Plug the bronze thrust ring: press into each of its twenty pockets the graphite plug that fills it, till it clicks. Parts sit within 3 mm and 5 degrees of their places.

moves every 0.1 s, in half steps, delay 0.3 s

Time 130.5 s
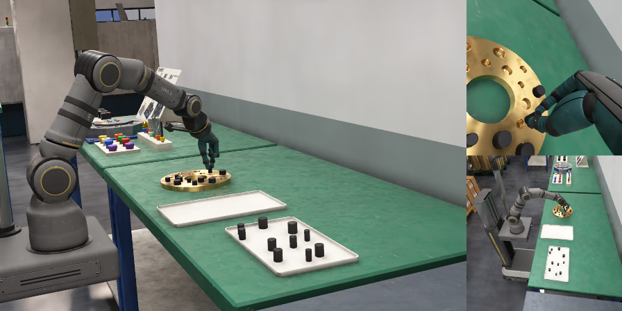C511 R474589681502600497553502585001t514530605i513549606m506537555e419513601

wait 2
R502510498506500500500
R504520496510500499500
R504522496
R502518498504500500500
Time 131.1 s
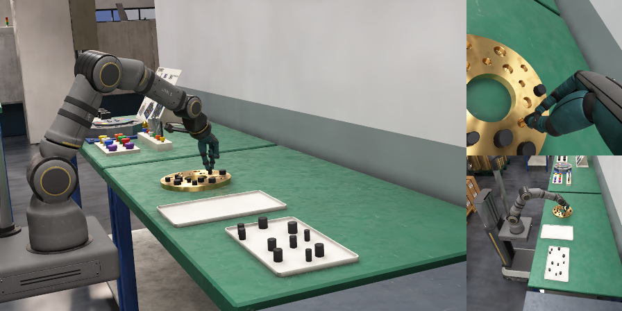C511 R475590681502600497553501585001t514529605i513549606m506537555e420513601

R500512500
R500510500
R500510498
R502510498
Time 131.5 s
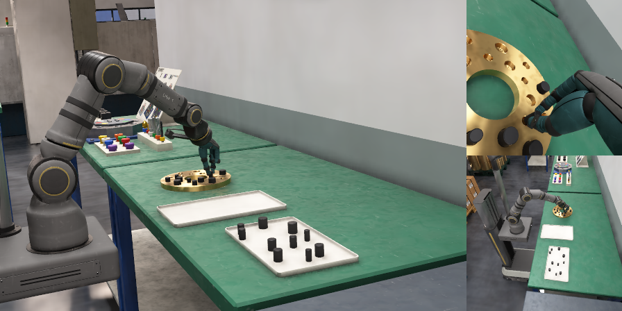C511 R475594681502600501553498585001t514529605i513549606m506537555e421514600

R502510498
Rt500509498
hold
hold
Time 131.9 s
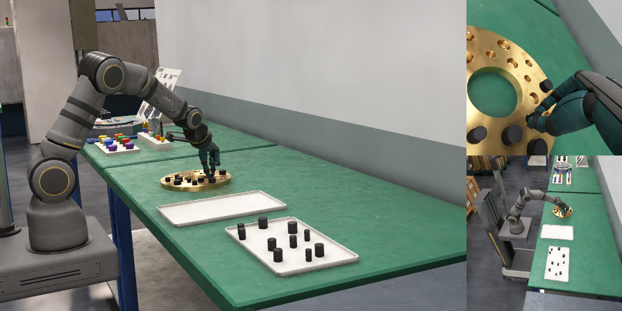C511 R475596681502600502553497585001t514529605i513549606m506537555e422514600

R500502498t500511496i502489496
R500506498t500512496i502488496m500500499
R502510498m500501498
R502508498
